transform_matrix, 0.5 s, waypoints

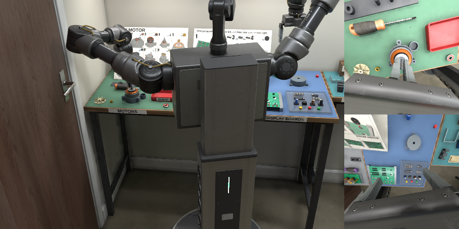R 441 -453 283, 0 0 -100, 0 -100 0, 110. L 492 354 86, 9 -9 -99, -66 -75 0, 9. Base. Camera -1297 297 962, 86 -7 -51, -11 -99 -4
right matrix: 1.000 0.000 0.000 0.441 0.000 -1.000 0.000 -0.453 0.000 0.000 -1.000 0.283; gripper: 0.110
left matrix: 0.747 -0.658 0.094 0.492 -0.652 -0.753 -0.088 0.354 0.128 0.004 -0.992 0.086; gripper: 0.009
base: 0.000 0.000 0.000

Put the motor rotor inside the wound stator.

right matrix: 1.000 0.000 0.000 0.440 0.000 -1.000 0.000 -0.454 0.000 0.000 -1.000 0.283
left matrix: 0.746 -0.660 0.094 0.491 -0.654 -0.752 -0.086 0.355 0.127 0.003 -0.992 0.074; gripper: 0.006
base: 0.000 0.000 0.001
